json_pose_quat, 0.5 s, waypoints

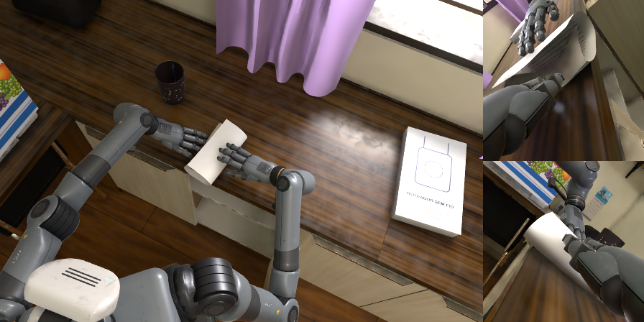R 397 -423 755, 33 26 -91, 70 57 42, 28, tips 58 103 74, 33 142 96, 6 153 101, -22 144 97. L 563 -246 743, 7 -10 -99, 38 92 -6, 28, tips 58 -103 74, 33 -143 96, 6 -153 101, -22 -144 97. Camera -48 -201 1883, 39 -19 -90, -33 -94 5
{"right": {"position": [0.397, -0.423, 0.755], "rotation": [0.096, 0.421, 0.881, 0.194], "gripper": 0.028, "thumb": [0.058, 0.103, 0.074], "index": [0.033, 0.142, 0.096], "middle": [0.006, 0.153, 0.101], "ring": [-0.022, 0.144, 0.097]}, "left": {"position": [0.563, -0.246, 0.743], "rotation": [0.046, 0.193, 0.979, -0.041], "gripper": 0.028, "thumb": [0.058, -0.103, 0.074], "index": [0.033, -0.143, 0.096], "middle": [0.006, -0.153, 0.101], "ring": [-0.022, -0.144, 0.097]}}

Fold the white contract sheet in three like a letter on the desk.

{"right": {"position": [0.399, -0.424, 0.751], "rotation": [0.098, 0.423, 0.879, 0.196], "middle": [0.006, 0.152, 0.102]}, "left": {"position": [0.564, -0.242, 0.731], "rotation": [0.043, 0.191, 0.981, -0.007], "gripper": 0.013, "thumb": [0.058, -0.103, 0.073], "index": [0.034, -0.142, 0.096], "middle": [0.006, -0.132, 0.119]}}
